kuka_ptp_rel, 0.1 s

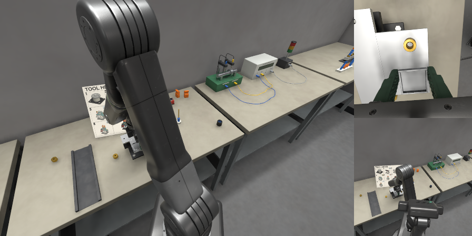R joints -50 32 107 0 41 -76, 358 255 130, 0 0 -100, -80 -60 0, 46. Torso joints 539. Base. Camera -87 14 736, 72 10 -68, 14 -99 0

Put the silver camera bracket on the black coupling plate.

PTP_REL {A1 -0.04, A2 0.35, A3 0.18, A4 -0.01, A5 -0.53, A6 0.05}
GRIP(36.2)
